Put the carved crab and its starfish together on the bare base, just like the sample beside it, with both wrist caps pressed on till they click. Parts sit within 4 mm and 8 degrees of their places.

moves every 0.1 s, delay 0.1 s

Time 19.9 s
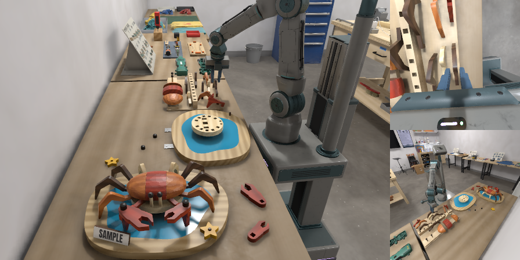C530 R527628596498598521600500507021e589529535

R500511503
R500507502
R500504501
hold
hold
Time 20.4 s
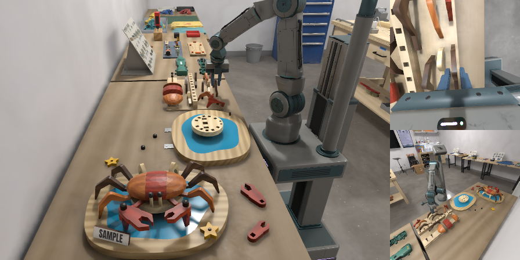C530 R527632597498598521600500507021e587529538

hold
R500500500500500500479
hold
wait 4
R500493499
R500485499
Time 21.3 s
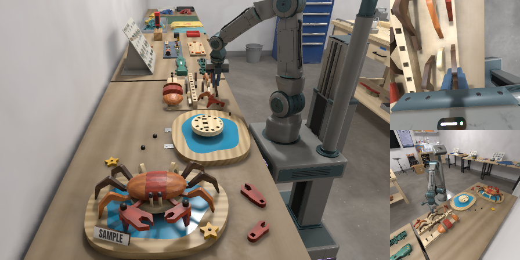C530 R527632597498598521600500507010e587529538

R500476498
R500470497
R500464496
R500461495
R499461491
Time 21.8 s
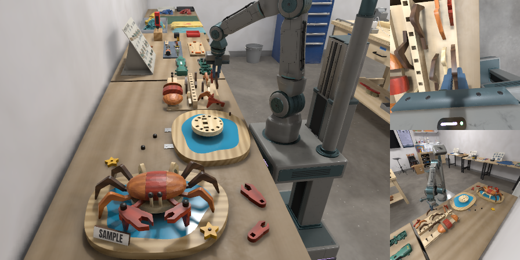C530 R527619596498598521600500508010e591528532

R497464484499500500500
R493476470498498499500e506500482
R489488458496497499500
R487497452496497499500
R486500451496497499500
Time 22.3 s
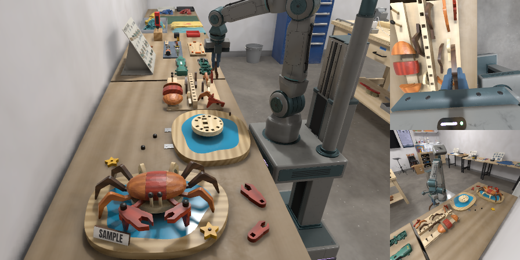C530 R525604584498598518600500510010e595528523

R486501451496496499500
R486501451495496500500
R487501451495497500500
R487501452496497499500
R486501452496497499500
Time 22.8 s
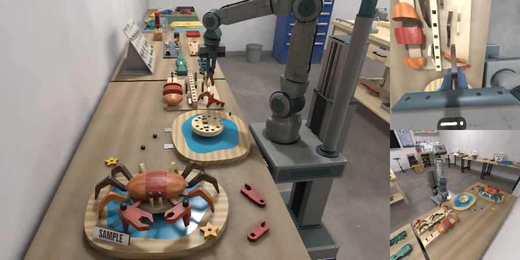C530 R517605559498599511599500516010e598528519

R486500452495496500500
R486501451495496500500
R486502452496497499500
R486505453496497499500
R488508456496497500500
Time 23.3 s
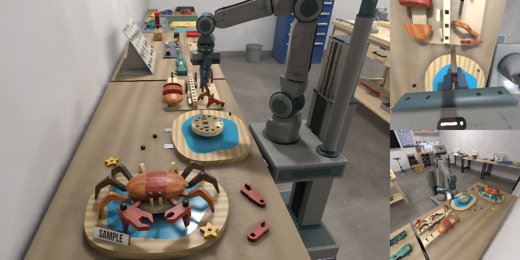C530 R510605533499600504598500522010e596528520

R491515468497498500500
R494522482498499500500
R497526494
R500524499
R500518500
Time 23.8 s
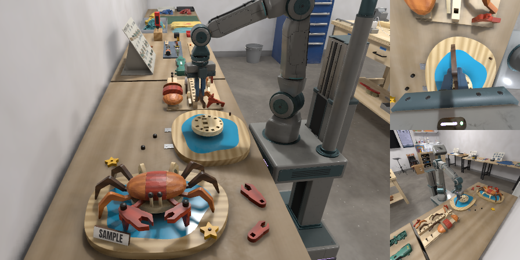C530 R506614519500600500597500525010e589528525

R500513501
R500507500
hold
R500500500
hold
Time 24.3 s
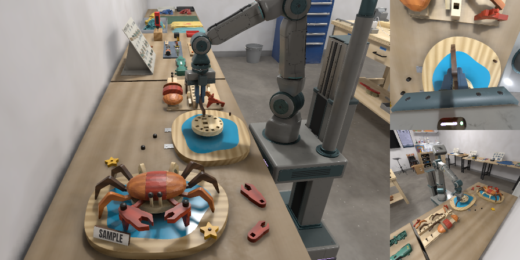C530 R506620519500600500597500525010e587528527

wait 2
R500500501
R500502501
R500503501
R500504501
R500504501
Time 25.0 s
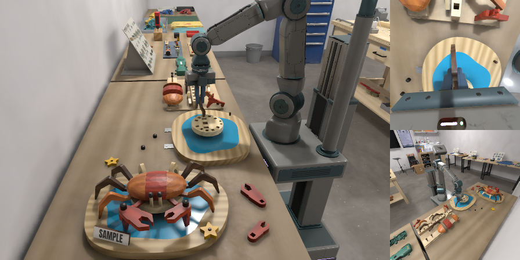C530 R506621520500600500597500525010e587528527

R500504500
R501504500
R500500500
R500498501
hold
